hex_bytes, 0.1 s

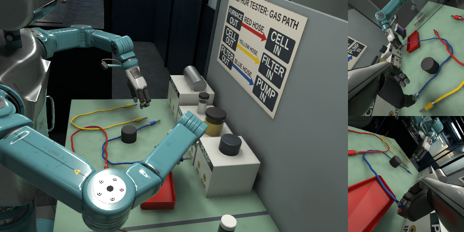R 74 581 723, 14 99 9, -24 -6 97, 10, tips 15 31 124, 21 56 125, 4 56 125. L -75 548 997, 13 98 12, -64 0 76, 33, tips 15 -23 124, 21 -71 126, 4 -71 125. Base. Camera 656, 6 51 86, 99 -11 0

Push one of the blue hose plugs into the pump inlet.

7DB7DA848800800800FFF800800800800800800800800800800800800800800800A69800800800800800800800800800800800800
